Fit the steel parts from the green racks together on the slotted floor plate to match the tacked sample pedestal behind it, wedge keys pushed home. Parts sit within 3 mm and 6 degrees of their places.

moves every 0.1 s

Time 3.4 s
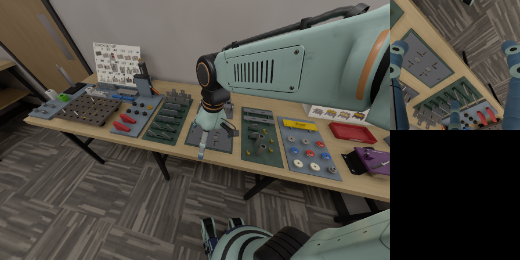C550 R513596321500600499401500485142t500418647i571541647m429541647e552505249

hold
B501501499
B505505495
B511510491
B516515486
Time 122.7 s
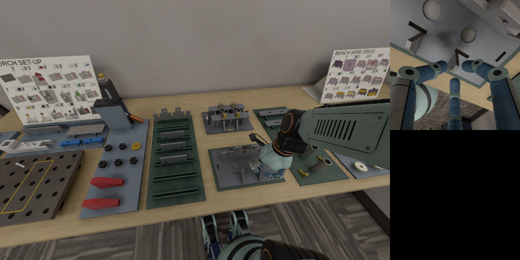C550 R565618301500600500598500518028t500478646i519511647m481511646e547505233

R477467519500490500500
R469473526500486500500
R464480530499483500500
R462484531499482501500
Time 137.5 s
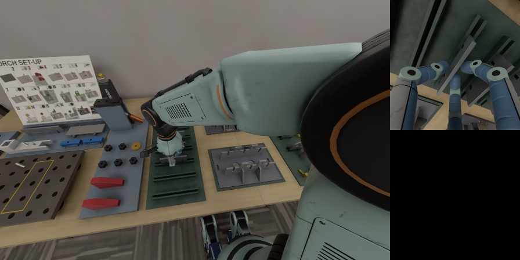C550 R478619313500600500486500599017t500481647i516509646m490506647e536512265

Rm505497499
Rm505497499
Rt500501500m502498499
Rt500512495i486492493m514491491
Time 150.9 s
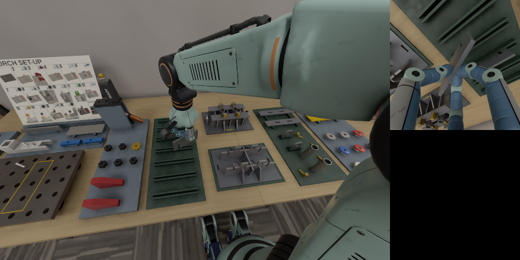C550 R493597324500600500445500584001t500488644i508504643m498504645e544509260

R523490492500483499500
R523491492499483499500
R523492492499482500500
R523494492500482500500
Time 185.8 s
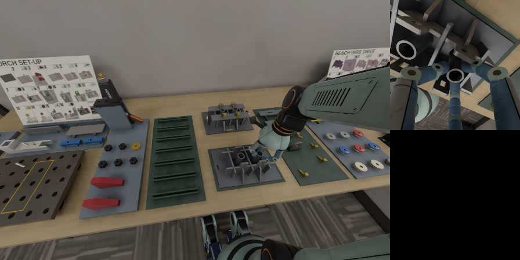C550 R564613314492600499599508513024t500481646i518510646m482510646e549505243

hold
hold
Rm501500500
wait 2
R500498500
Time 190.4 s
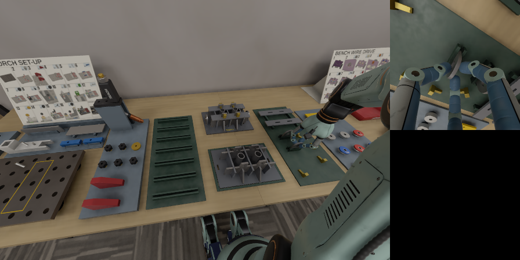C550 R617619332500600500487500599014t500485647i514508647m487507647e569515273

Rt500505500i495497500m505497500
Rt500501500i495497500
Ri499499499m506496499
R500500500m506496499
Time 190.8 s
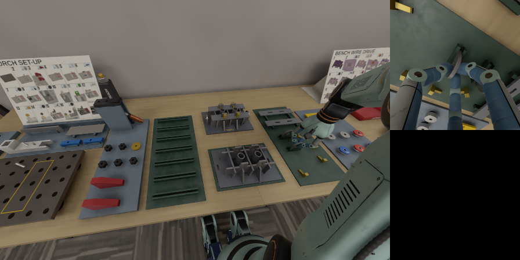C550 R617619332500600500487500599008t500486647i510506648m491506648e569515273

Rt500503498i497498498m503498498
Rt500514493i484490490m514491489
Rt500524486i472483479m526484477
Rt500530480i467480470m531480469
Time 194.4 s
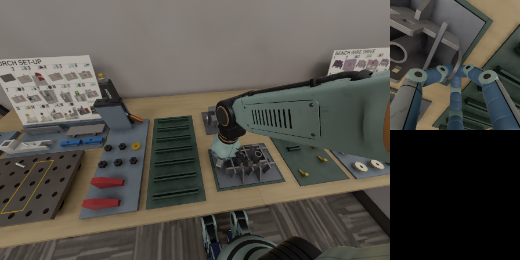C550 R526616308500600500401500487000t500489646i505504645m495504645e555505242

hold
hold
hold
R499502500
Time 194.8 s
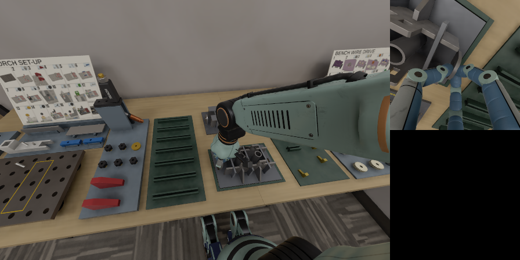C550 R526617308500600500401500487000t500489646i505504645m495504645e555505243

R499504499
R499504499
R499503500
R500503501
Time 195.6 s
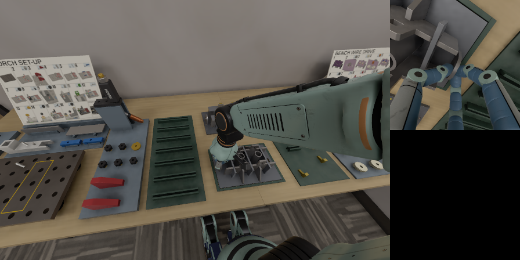C550 R525620308500600500401500487000t500489646i505504645m495504645e554505245

R500502500
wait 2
R500501500t500522487i476485480m524485480
Rt500508496i491494494m509494494
Rt500499500i501500500m499500500
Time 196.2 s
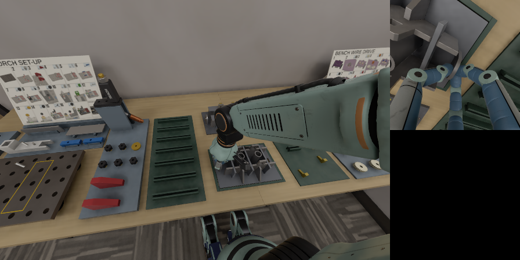C550 R525620308500600500401500487001t500488646i506504645m495505645e554505245

Rt500497500i502501500m497501500
Rt500496500i504502500m496502500
Rt500494499i507503500m493503500
Rt500494500i507503501m493503501
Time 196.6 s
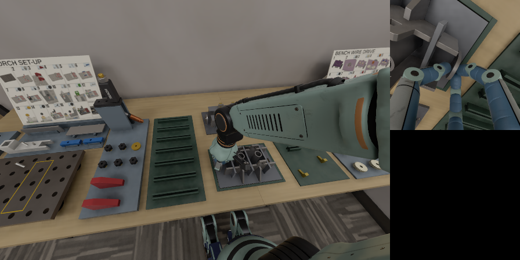C550 R525621308500600500401500487010t500483646i510506645m491507645e554505245

Rt500498500m494502501
Rt500501500
Rt500502500
hold
Ri501500500m499500500
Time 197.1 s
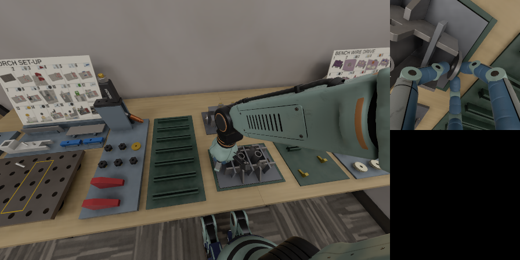C550 R525621308500600500401500487019t500482646i515509646m485509646e554505245

R500498500t500495500i505503500m495503500
R501488500500501500500
R504477501500502500500
R515471506500507500500
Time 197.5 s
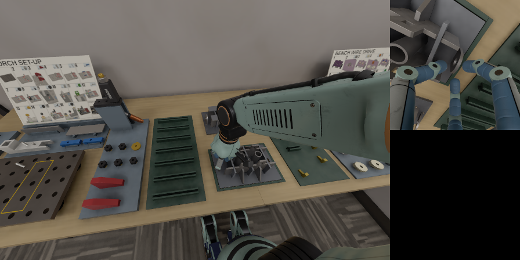C550 R527614309500600500401500490029t500477646i519511646m481511646e555505242

R525471511500513500500
R532477515500516500500
R535484516500517499500
R536490516500518499500
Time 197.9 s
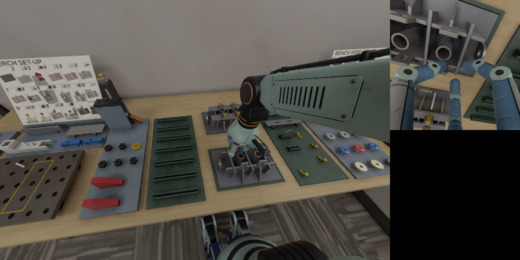C550 R541605315500600500401500514030t500477646i519511646m480512646e554505238

R537493517500519499500
R537496517500519499500
R537498517500518499500
R536500517500518499500
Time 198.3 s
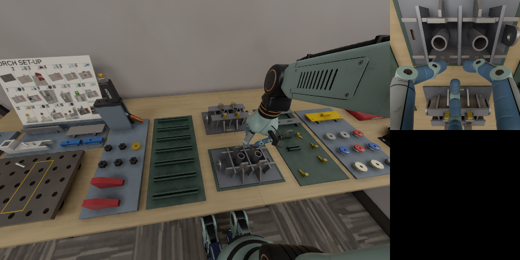C550 R557603323499600500409500541030t500477646i519511646m480512646e551505243

R536501517500518499500
R536502516500518499500
R537502516501519499500
R536503516501518499500
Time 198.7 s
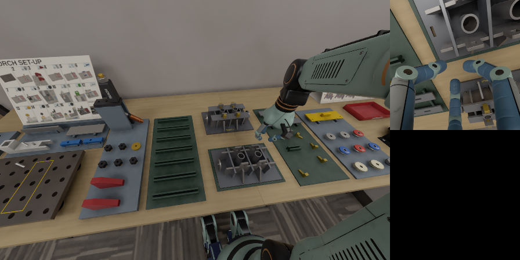C550 R573603330500600500424500565030t500477646i519511646m480512646e551506252

R537504516500518499500
R537505517500518499500
R537505517500518500500
R537505517501519500500
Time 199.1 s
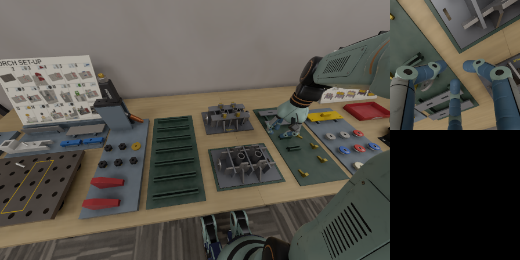C550 R589605338499600499445500583030t500477646i519511646m480512646e556509263

R536506516501518499500
R536508516500518499500
R536508517500518499500
R534509516501517499500
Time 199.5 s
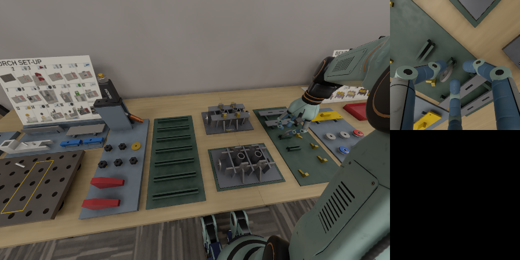C550 R604609345500600499469500595030t500477646i519511646m480512646e564514274

R532510514501516499500
R526510511500513499500
R518509508500509499500
R508506504501505500500
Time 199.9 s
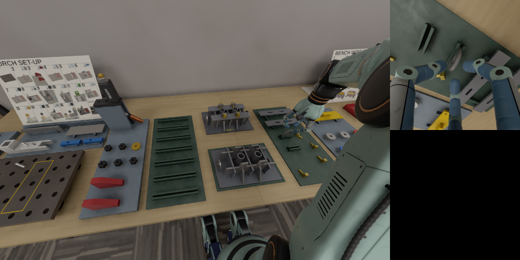C550 R614613350500600499486501599030t500477646i519511646m480512646e570519281

R502502501
hold
hold
R499506500500499499500
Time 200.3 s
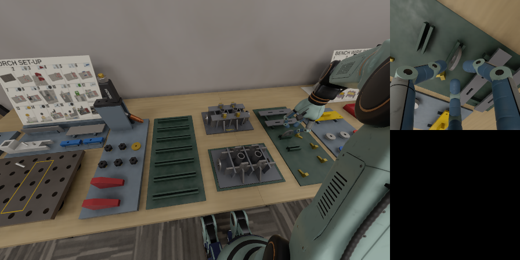C550 R614613350500600500487500599030t500477646i519511646m480512646e571520281

R499512499t500504500i497498500m503498500
R499514499t500507497i492495496m509495496
R500512500t500503500i497498500m503498500
R500507500t500508497i490494495m510494495
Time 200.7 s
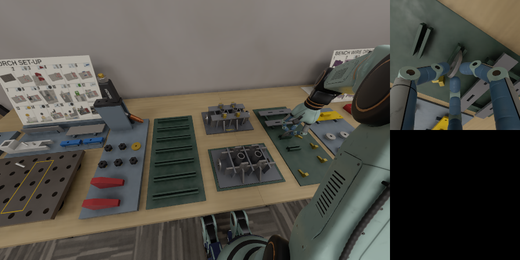C550 R614619350500600500486500599018t500482645i515508645m486509645e571521282

Rt500499502i502501502m498501502
Rt500505498i493496497m508495497
Rt500511495i487492493m514492492
Rt500522488i475485482m526485481
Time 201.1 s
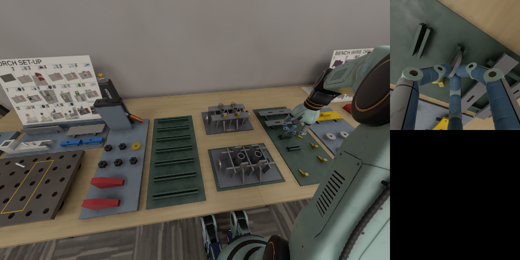C550 R614619350501600500486500599003t500487644i507505642m494505642e571521283

Rt500523485i475485479m525485478
R500500500t500523485i476485479m524485479
Rt500522486
hold
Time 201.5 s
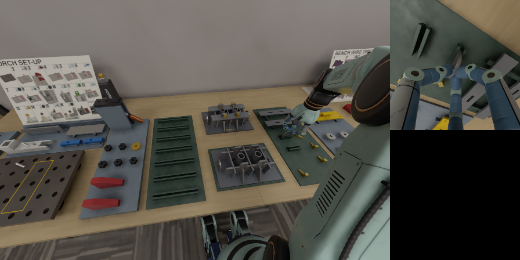C550 R614619350500600500486500599001t500489643i506505642m495505641e571521283

R500494500
R500483501
R498474499500502500500
R495472496500506500500
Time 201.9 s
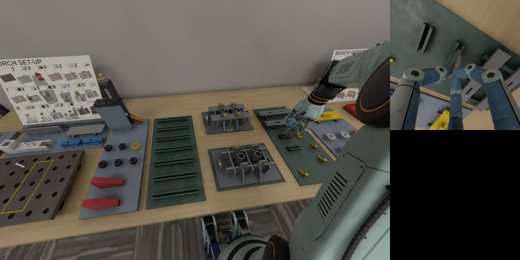C550 R614611349501600500489500599001t500489643i506505642m496505641e570519281

R492475492500511500500
R490480489500515501500
R488486487500517501500
R487490487499518500500
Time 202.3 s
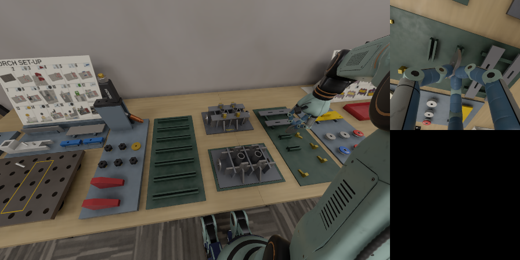C550 R609603345500600500512500599001t500489643i506505642m496505641e566515275

R487492487499518500500
R487494488500517500500
R487496487500517500500
R487496487500518500500
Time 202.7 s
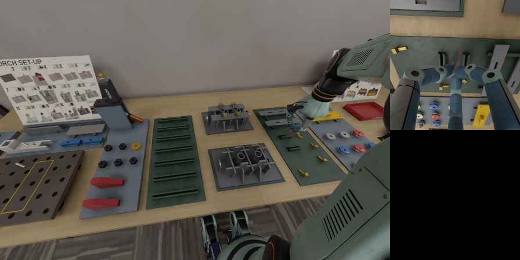C550 R603601339501600500538500593001t500489643i506505642m496505641e562512268

R487497487500518500500
R488499487500518501500
R488500487500518501500
R488500487500518500500
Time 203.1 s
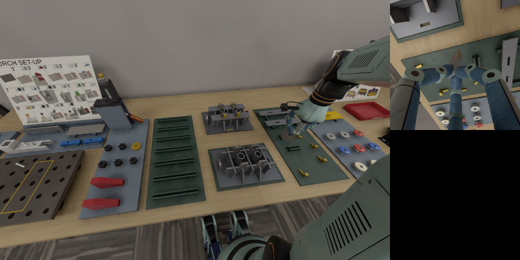C550 R598601333500600500562500579001t500489643i506505642m496505641e558509263

R487501487500518500500
R487502487500518500500
R487504487500517500500
R487505487500517500500
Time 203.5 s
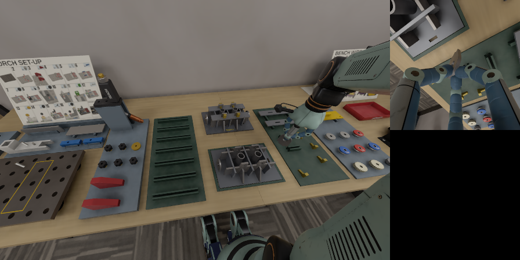C550 R592602327501600500581499559001t500489643i506505642m496505641e554507257

R487505487500518501500
R488506487500518501500
R488508487500518500500
R487511487500518500500
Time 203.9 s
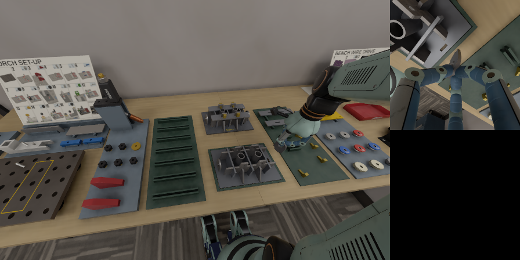C550 R587605321500600500594500535001t500489643i506505642m496505641e551506252

R488514488500517500500
R489518488500515500500
R491521491500512501500
R495521495500507501500
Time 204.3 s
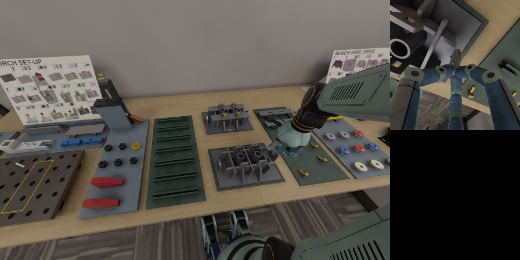C550 R583614317500600500599500515001t500489643i506505642m496505641e551506250

R498516498500503500500
hold
hold
hold
R500500500
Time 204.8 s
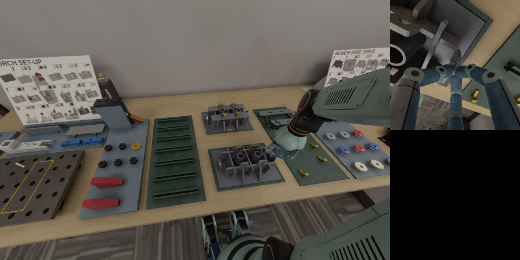C550 R582617317500600500599500513001t500489643i506505642m496505641e551506251

hold
R502500500500501500500
R504501500500503500500
R503502500
hold
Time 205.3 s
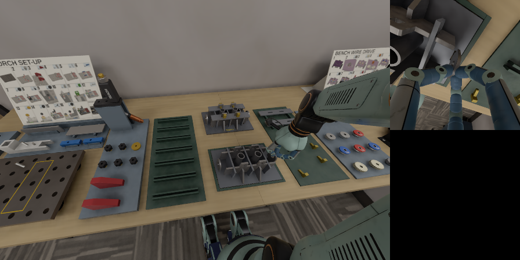C550 R583617317500600500599500511001t500489643i506505642m496505641e551506252

R500502500
R500503500
R500503500
R500503500
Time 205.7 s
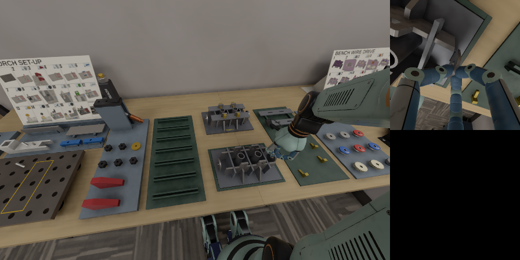C550 R583618317500600500599500510001t500489643i506505642m496505641e552506252

R500504500
R500504500
R500503500
R500502500
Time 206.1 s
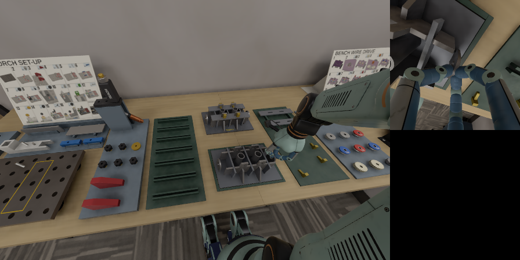C550 R583620317500600500599500510001t500489643i506505642m496505641e552507253

hold
hold
R500501500t500517490i481488485m518488485
Rt500506497i493496496m507496496
Rt500499500i501500500m499500500
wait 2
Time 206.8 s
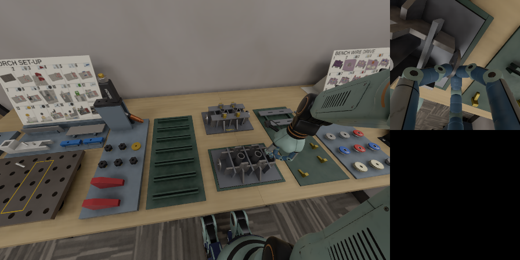C550 R583620317500600500599500511005t500486644i508506642m494506642e552507253

Ri499499499m501499499
R500499499
R500490499t500502499
R500480501t500495500i505503501m494503501
R502474505500499500500t500478501i519510503m480510503
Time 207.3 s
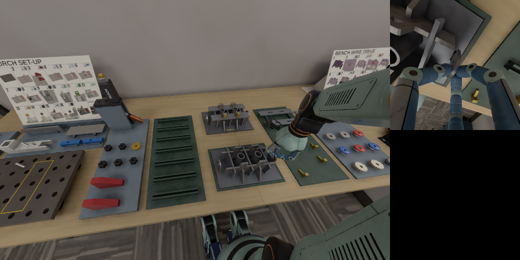C550 R583616317500600500599500511007t500485644i508506642m493506642e551506251

R506473512500497500500t500463501i531517504m467517504
R513481524500495500500t500468501i531517503m468517503
R518488535500492500500t500482501
R521496541499491500500i511506500m489506500
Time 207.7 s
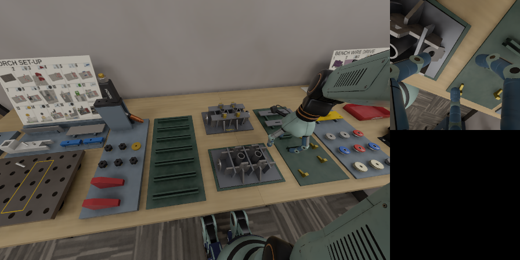C550 R588607326500600500598500518079t500450646i540523647m460524646e553507256

R523501543500490500500
R523505543501490500500
R522507543501490500500
R522508543500490499500i501500500
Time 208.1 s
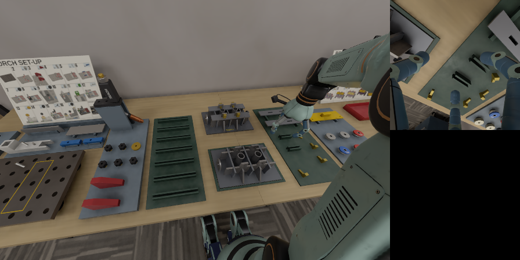C550 R598609345499600500594501533086t500449646i544526646m456526646e562514273

R522509543500490499500
R522511543501490500500
R523512542501490500500
R523512542501490499500
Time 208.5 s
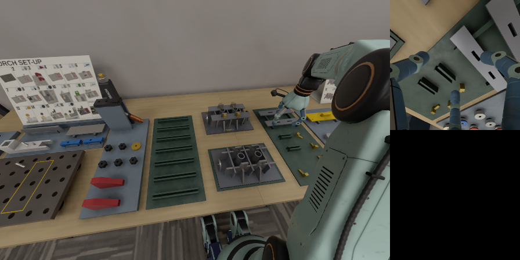C550 R608613364499600499588501547086t500448646i544525646m456526646e572526290

R522512541501491499500
R520512539501491500500
R519512537501492500500
R515510529501494499500
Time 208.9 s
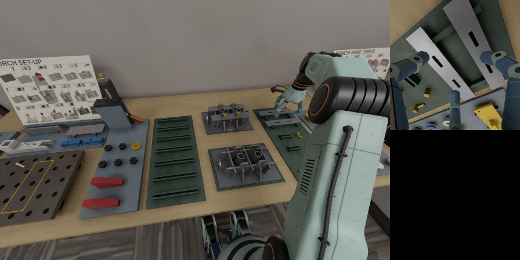C550 R616618382500600499581501558086t500448646i544525646m456526646e580544304

R510507519501496499500
R505503509501497500500
R502501503501499500500
hold
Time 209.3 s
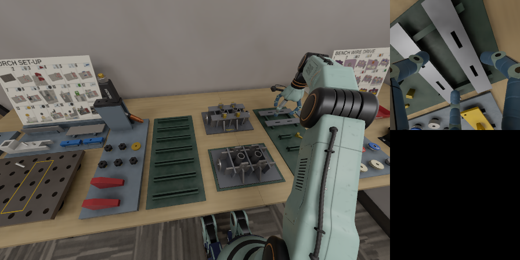C550 R619620387500600500578500562086t500448646i544525646m456526646e583551308

hold
R498494497500499501500t500495500i505503500m494503500
R494488491501498502500t500491500i508505500m491504500
R487487480502496505500
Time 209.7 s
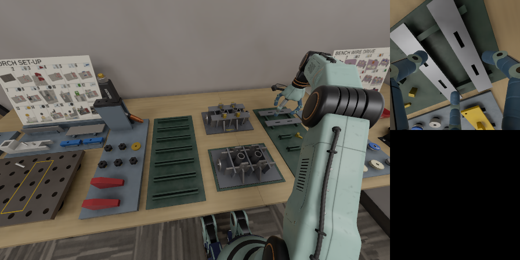C550 R618618385499600500578501563095t500444646i548528647m452528646e582547306

R480490470502494507500
R476492463502493509500
R473493460502492510500
R473493460502491510500
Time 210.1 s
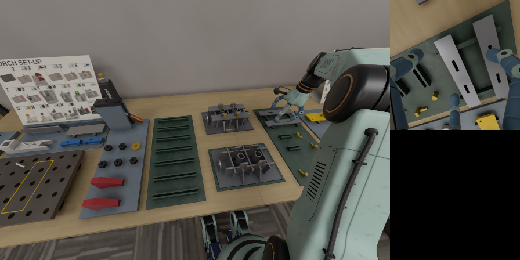C550 R608614370486599504570507571104t500440646i552530646m448530646e576530294

R474494460502491511500
R474494460501492511500
R474494460500492511500
R473495460500491511500
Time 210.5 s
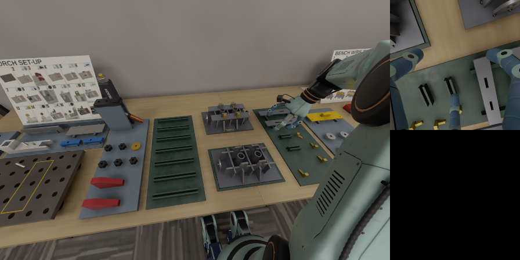C550 R596611352471596504559515579104t500440646i552530646m448530646e571520281

R473496460500491511500
R473496459500491511500
R473496460500491511500
R473497460499491511500
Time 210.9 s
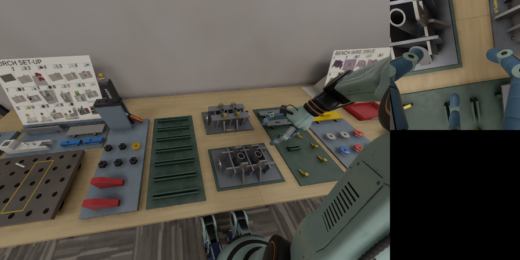C550 R583609334456590500545522586104t500440646i552530646m448530646e565513271

R474498461499491511500
R475500463499492511500
R478502468499493509500
R486507479499495506500
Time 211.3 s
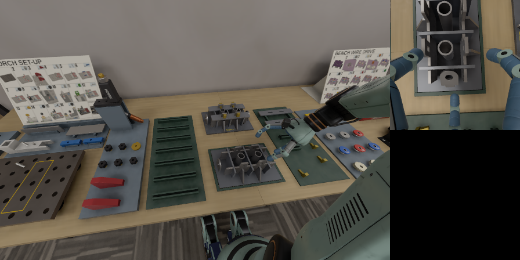C550 R572609318444582495531528591104t500440646i552530646m448530646e561510265

R493510490498497504500
R498508496
hold
R500500500
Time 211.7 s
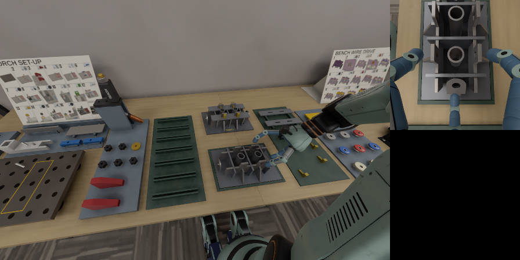C550 R570612315441580492528530591104t500440646i552530646m448530646e562511266

hold
R499500501
R496503501501500498500
R493505502501500497500
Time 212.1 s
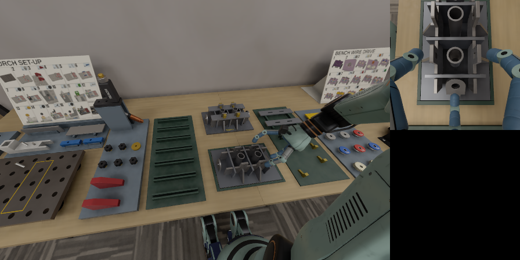C550 R570613315442581492528529591104t500440646i552530646m448530646e561511265

R493506501500500497500
R493506500500500497500
R494505499
R495504499
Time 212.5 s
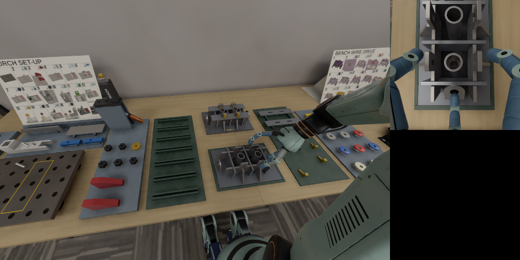C550 R567615315445583492529528591104t500440646i552530646m448530646e560510265

R496503500
R496503500
R497503500
R498502500
